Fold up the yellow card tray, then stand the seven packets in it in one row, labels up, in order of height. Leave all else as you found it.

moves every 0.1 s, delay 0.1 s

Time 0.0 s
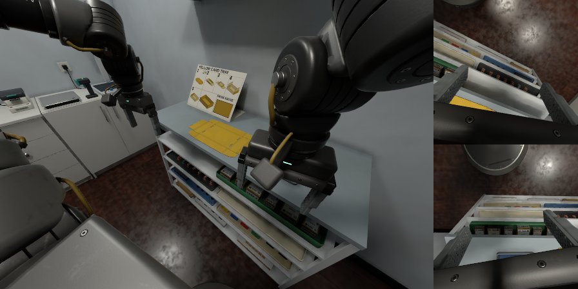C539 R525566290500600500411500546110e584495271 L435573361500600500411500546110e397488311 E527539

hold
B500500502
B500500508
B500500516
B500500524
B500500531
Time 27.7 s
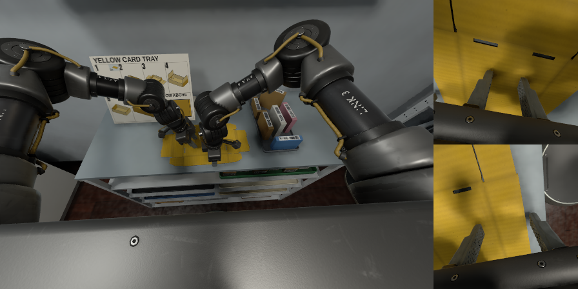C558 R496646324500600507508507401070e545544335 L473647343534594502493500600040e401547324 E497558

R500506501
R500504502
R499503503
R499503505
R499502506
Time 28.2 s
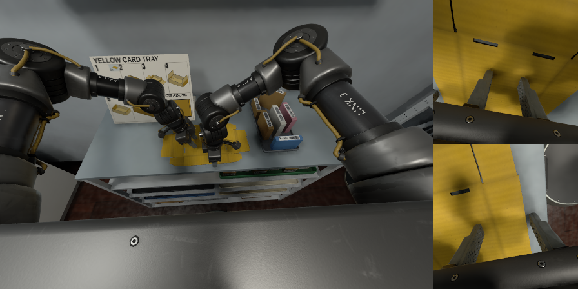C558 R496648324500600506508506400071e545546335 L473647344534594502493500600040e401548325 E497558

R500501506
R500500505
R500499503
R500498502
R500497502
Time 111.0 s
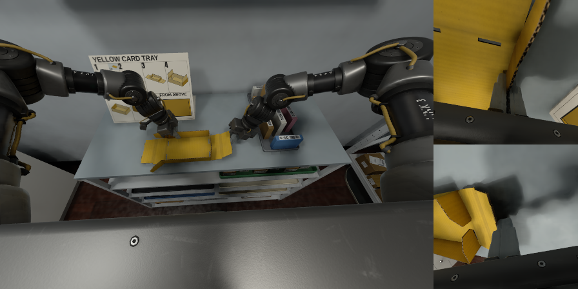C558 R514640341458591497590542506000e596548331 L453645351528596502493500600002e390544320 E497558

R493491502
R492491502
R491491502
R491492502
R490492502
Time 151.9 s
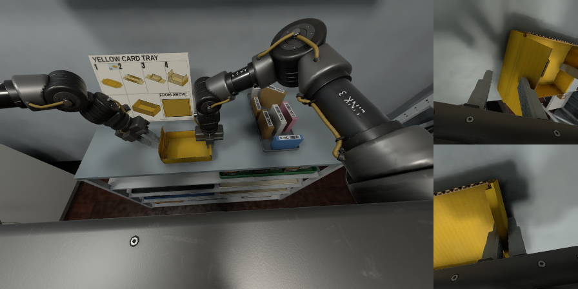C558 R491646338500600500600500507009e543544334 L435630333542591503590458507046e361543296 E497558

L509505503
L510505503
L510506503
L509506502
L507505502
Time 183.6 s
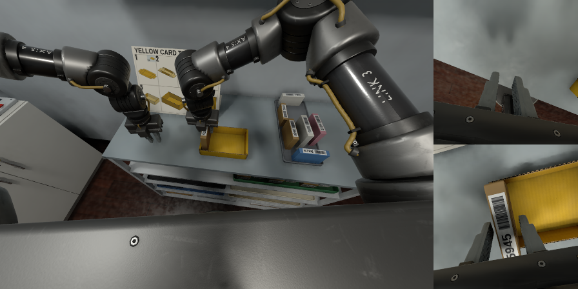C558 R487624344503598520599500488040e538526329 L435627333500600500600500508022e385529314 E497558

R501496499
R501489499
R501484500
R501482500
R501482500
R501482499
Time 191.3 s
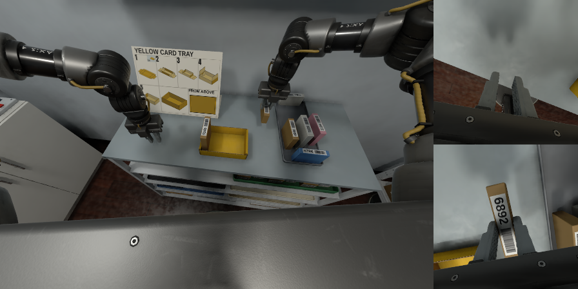C558 R553621373502599514599500488024e596530328 L435627333500600500600500508022e385529314 E497558

R469499470e485495504
R469499469
R470498470500501500500
R471499470
R476500473
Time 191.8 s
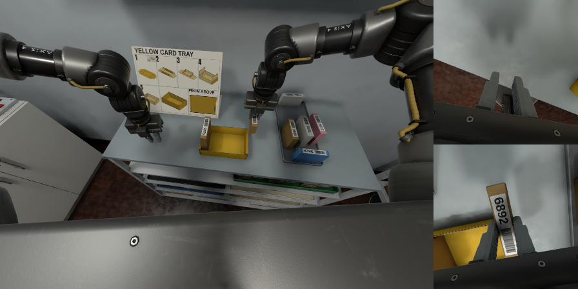C558 R538621358502599514599500488024e590528330 L435627333500600500600500508022e385529314 E497558

R481502476
R484503478
R486503478
R485502477
R486502478e484497502
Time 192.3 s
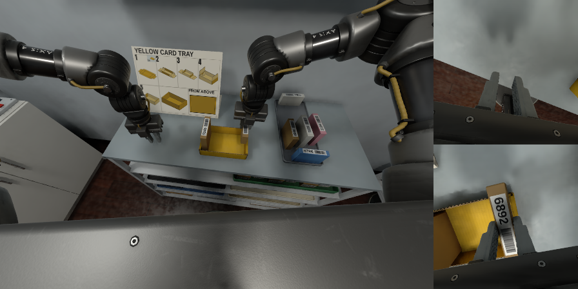C558 R528622345502599514599500487024e582529332 L435627333500600500600500508022e385529314 E497558

R490504486
R496506494
R500508499
R501509501
R501510500
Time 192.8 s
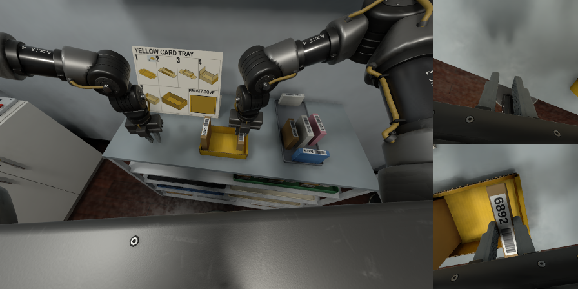C558 R524624339502599514599500487024e577530333 L435627333500600500600500508022e385529314 E497558

R500512499
R500513499
R500513500
R501512500
R501512500
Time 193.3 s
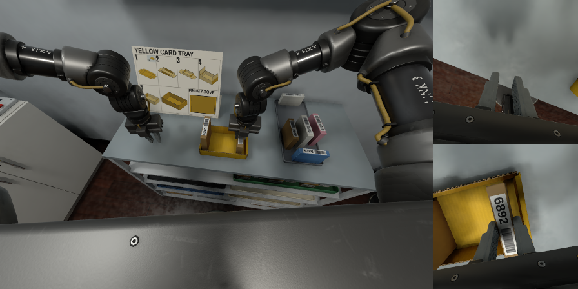C558 R524631339502599514599500487024e576535334 L435627333500600500600500508022e385529314 E497558

R500512500
R500512500
R500509500
R500506500
R500504500
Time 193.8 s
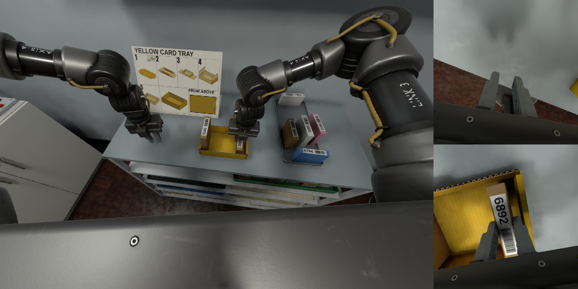C558 R524636339502599514599500487024e576540335 L435627333500600500600500508022e385529314 E497558

R500504499
hold
hold
R500502499500500500514
R500502499500500500506
hold
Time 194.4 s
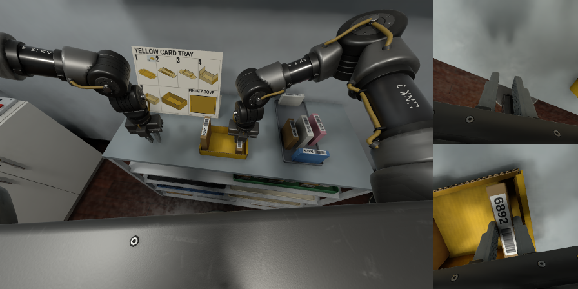C558 R524637339502599514599500487024e576540335 L435627333500600500600500508022e385529314 E497558

hold
R500498500
R500490500
R500482500
R500477500
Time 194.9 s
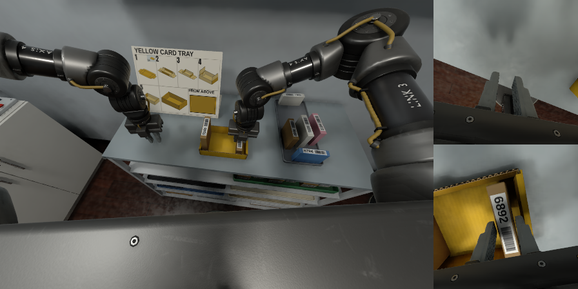C558 R524635339502599514599500487030e576539335 L435627333500600500600500508022e385529314 E497558

R500478500
R500485500
hold
hold
hold
R509496509501506502500
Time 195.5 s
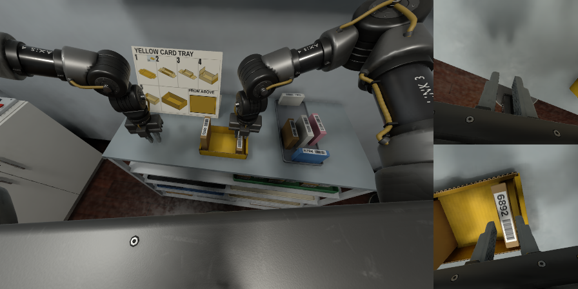C558 R524628339502599514599500487030e577533334 L435627333500600500600500508022e385529314 E497558

R518491518501512503500e523493494
R524488523502515504500
R524489523502515504512
R525491523502516504500
R526494524502516504500
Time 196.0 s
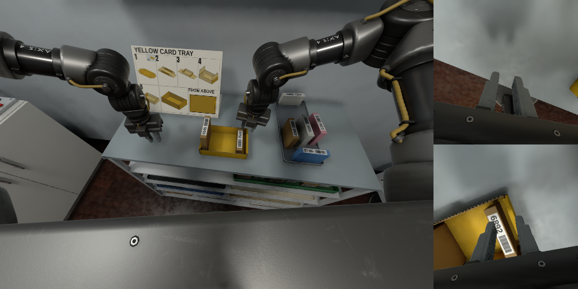C558 R533623349499599516594506467032e590530330 L435626333500600500600500508022e385528313 E497558

R528495525503517504500
R530496526503517504500
R530496526502516504500
R530495527502516504500
R529495527502516504500e518499492
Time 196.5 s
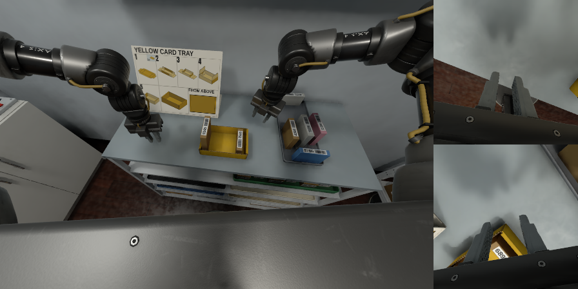C558 R548621362498598520580514442042e603532325 L435626333500600500600500508022e385528314 E497558

R529495526503517504500
R529495526503517504500
R530497526503516504500
R531499526502516503500
R531501525502516503500
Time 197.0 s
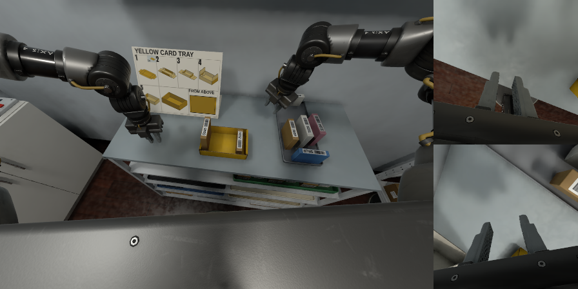C558 R563620375497597525559522422042e611534322 L435628333500600500600500508022e385529314 E497558

R531502525503516504500
R531503525503515504500
R532503525502515504500
R532503525502515503500
R531503525503515503500
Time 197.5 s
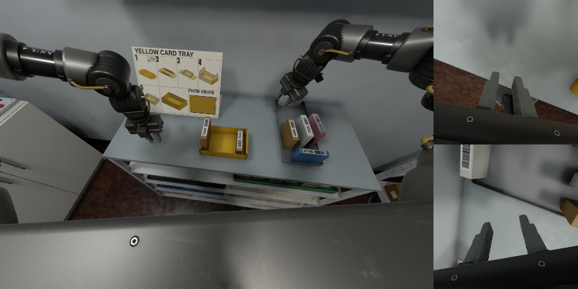C558 R579621388498596529534528410042e614538320 L435627333500600500600500508022e385529314 E497558

R531503525503515503500
R531503525503516504500
R531502526502516504500
R531503526502515503500
R528502524502514503500
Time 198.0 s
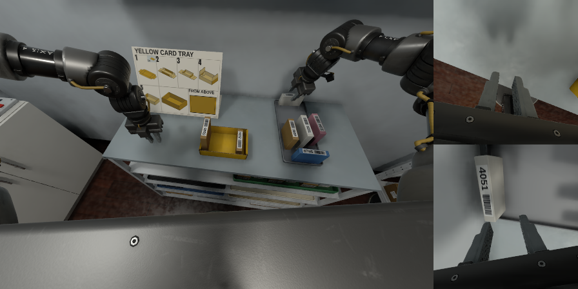C558 R594623399500595532509532406042e613542321 L435627333500600500600500508022e385529314 E497558

R519501515502510502500
R507500506
hold
hold
hold
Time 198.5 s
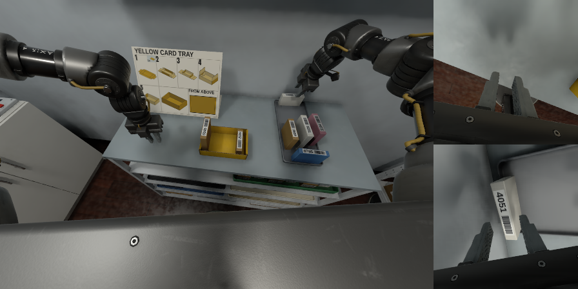C558 R601623406502594534495534406042e610545323 L435627333500600500600500508022e385529314 E497558

R501507503
R501514505
R501519505
R500518505
R500514504
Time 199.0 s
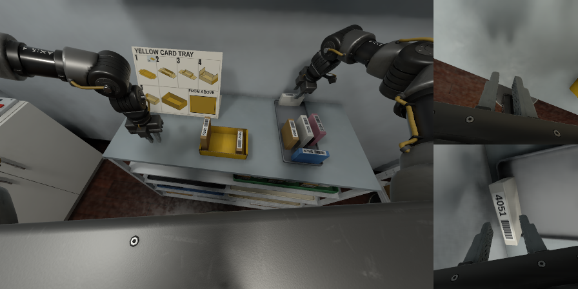C558 R602629408502594534495534406042e607549325 L435627333500600500600500508022e385529314 E497558

R500510503
R500507503
R500507502500500500494
R500505500
R500502497
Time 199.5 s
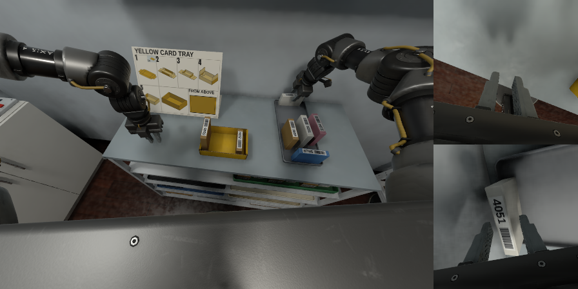C558 R602634409502594534495534406042e605552326 L435627333500600500600500508022e385529314 E497558

R500499495500500500494e507494497
R500497495
R500498495
R500497495
R500499494
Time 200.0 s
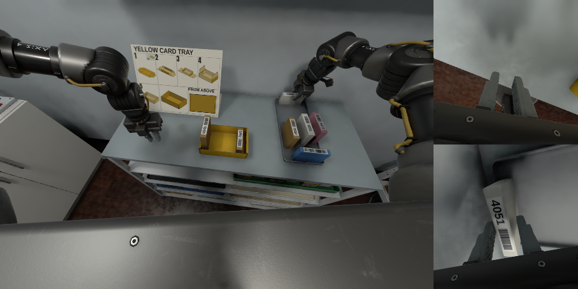C558 R602631407502594534495534406033e608548325 L435625333500600500600500508022e385527313 E497558

R500499495
R500499495
R500499495
hold
hold
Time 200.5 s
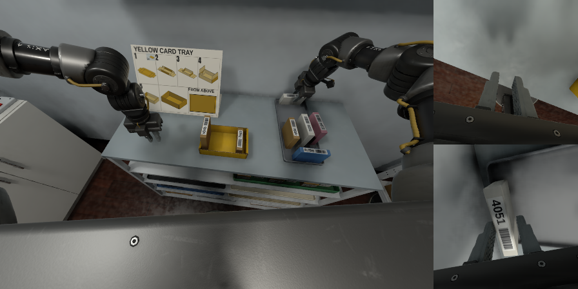C558 R602631404502594534495534406033e611547323 L435626333500600500600500508022e385528313 E497558

hold
R499500500500500500494
hold
hold
R500499500500500500494
hold
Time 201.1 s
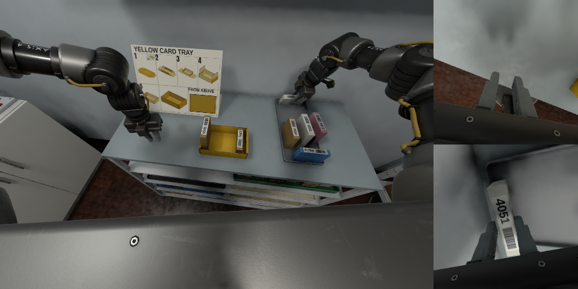C558 R602631404502594534495534406025e611547323 L435626333500600500600500508022e385528313 E497558

R500499500500500500494
hold
R500500500500500500494
hold
hold
R499492497500496499500
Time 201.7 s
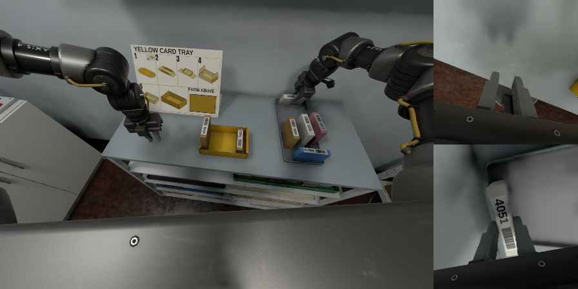C558 R602631405502594534495534406024e611547323 L435626333500600500600500508022e385528313 E497558

R498484494499493499500
R498478493499492499500
R497479492498491499500
R492482491498489498500
R485486490497487498500
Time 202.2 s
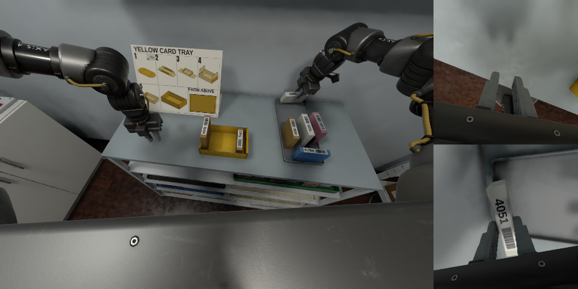C558 R600623402500595532508532406024e613541321 L435626333500600500600500508022e385528313 E497558

R481489488497486498500
R480489488497486498500
R481489488497486497500
R481488488497486498500
R481489487497486498500
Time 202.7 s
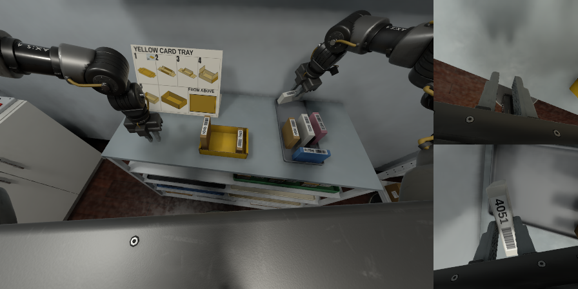C558 R591617396497596527532527409024e612535321 L435626333500600500600500508022e385528313 E497558

R481489487497486498500
R476492484497486498500
R470496481497487498500e494490501
R466499478497487498500
R466499477497486498500
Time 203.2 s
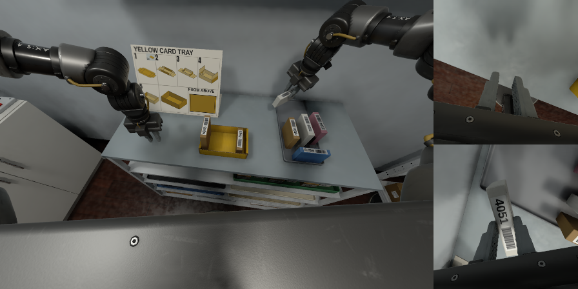C558 R579614388494598521554521418024e610530321 L435625333500600500600500508022e385527313 E497558

R467498477497486498500
R467498477497487498500
R467499477497487498500
R467499477497486498500
R468499477497486498500
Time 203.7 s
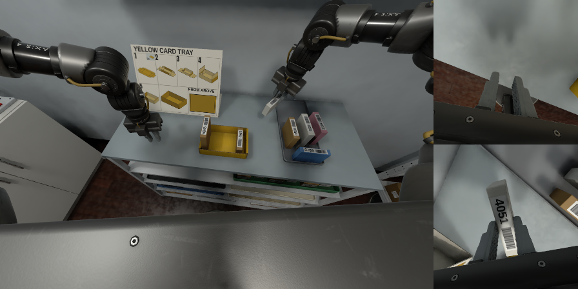C558 R562613376494599515572515433024e605528323 L435625333500600500600500508022e385527313 E497558

R467498477497487498500e482491506
R467498477498487498500
R466498477498486498500
R467499477497486498500
R468500477497487498500
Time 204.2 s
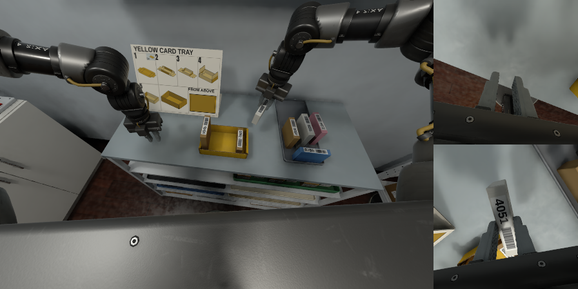C558 R545612365495599510587509451024e596524326 L435625333500600500600500508022e385527313 E497558

R472501478497488498500
R475502478497489498500
R477502479498489498500
R477503478498490498500
R477502478498490498500
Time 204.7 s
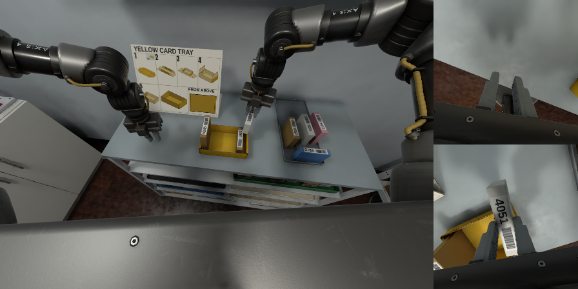C558 R532613354497600504595504470024e586523329 L435625333500600500600500508022e385527313 E497558

R477502479497490499500
R477502479497489499500e478496503
R478502479498490499500
R484503483499494499500
R489504489
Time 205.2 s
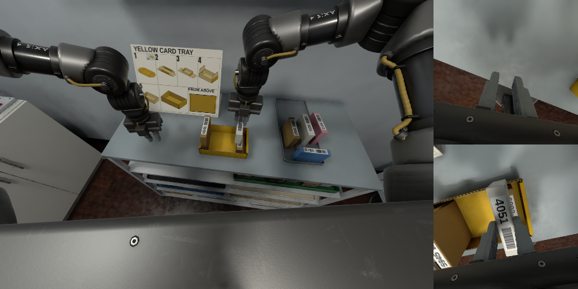C558 R521615344500600500599501486024e577522331 L435625333500600500600500508022e385527313 E497558

R493505492
R494504494
R496503496
hold
hold
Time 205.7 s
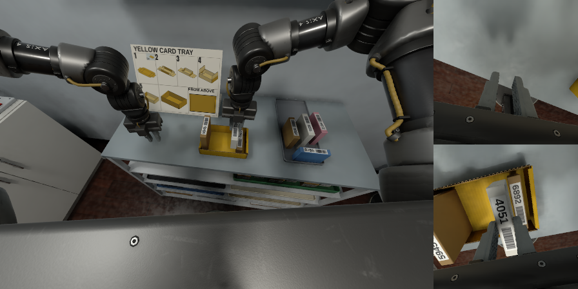C558 R517617340500600500599500487024e573524332 L435625333500600500600500508022e385527313 E497558

hold
R501504500
R500509501
R500512501
R500513501
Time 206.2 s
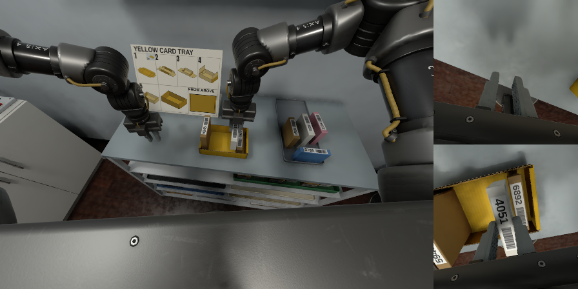C558 R517619340500600500599500487024e573525332 L435625333500600500600500508022e385527313 E497558

R500515500500499500500
R500518499
R500519499
R500518500
R501513500
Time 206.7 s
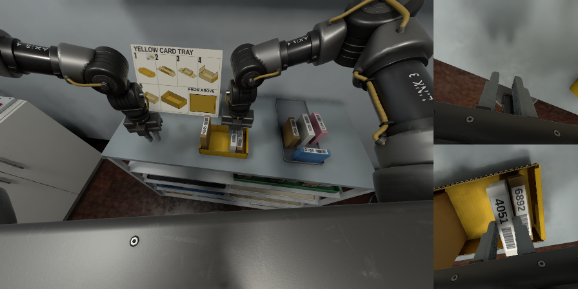C558 R517629340500600500599500488024e572533334 L435625333500600500600500508022e385527313 E497558

R503508500
R504503499
R505501499
R505500499e503496500
R505500499
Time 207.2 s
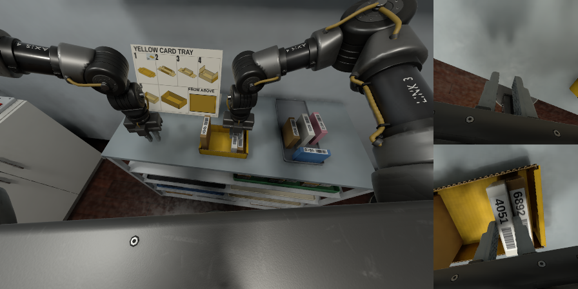C558 R519631340500600500599500488024e573535334 L435625333500600500600500508022e385527313 E497558

R505500499
R505500499
R505499500
R505499500
hold
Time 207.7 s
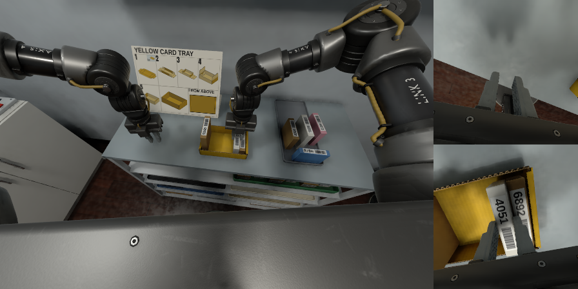C558 R521632340500600500599500488024e575535334 L435627333500600500600500508022e385528314 E497558

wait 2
R501500499
R502501499
R502502499
R501503500
hold
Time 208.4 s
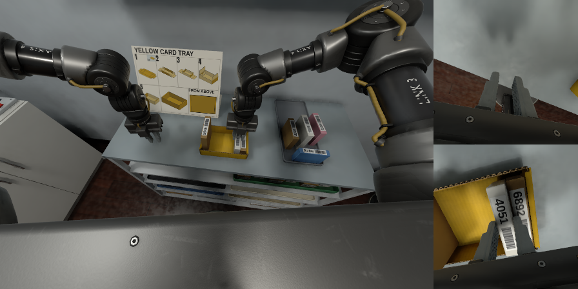C558 R522633340499600500599501488024e576535334 L435627333500600500600500508022e385528314 E497558

hold
hold
R501501500
R501500499500500499514
R501500499500500499508
hold
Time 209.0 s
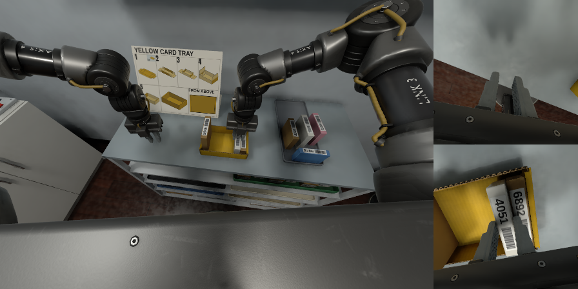C558 R522633340500600500599500488024e576535334 L435627333500600500600500508022e385528313 E497558

hold
R500499500500500500500
R500493500
R500487500
R500484500
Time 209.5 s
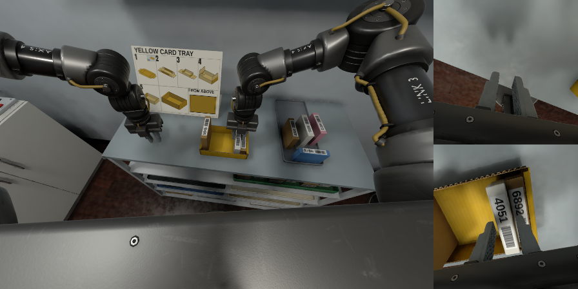C558 R522630339500600500599500488032e576533334 L435627333500600500600500508022e385528313 E497558

R500485500
R500490499
R500496500
hold
hold
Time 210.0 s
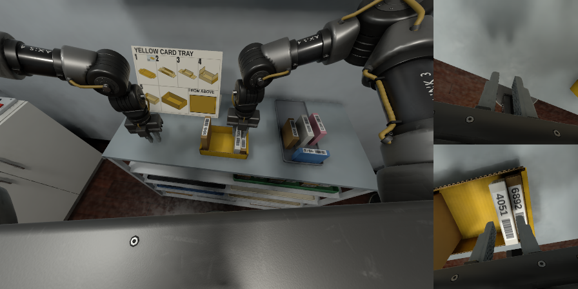C558 R522626340500600500599500488032e577530333 L435627333500600500600500508022e385528314 E497558

hold
R508496495500506500500
R517492491500512500500
R522490490500515500500
R522490490500515500500
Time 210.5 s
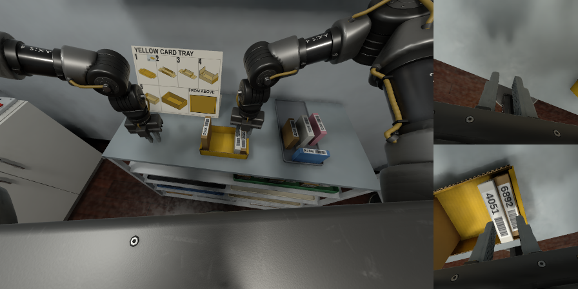C558 R526624337500600500597500478032e580530332 L435627333500600500600500508022e385528313 E497558

R521490490500515500500
R521490490500515500510
R525493490500517500500
R529496491500518500500e528495489
R531498491499519500500
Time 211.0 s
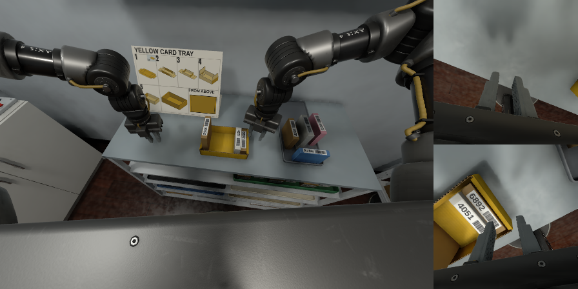C558 R540620332500600501586501449042e596527327 L435627333500600500600500508022e385528314 E497558

R531498491499519500500
R530498491499519500500
R530498491500519500500
R531498491500519499500
R532497492500519499500
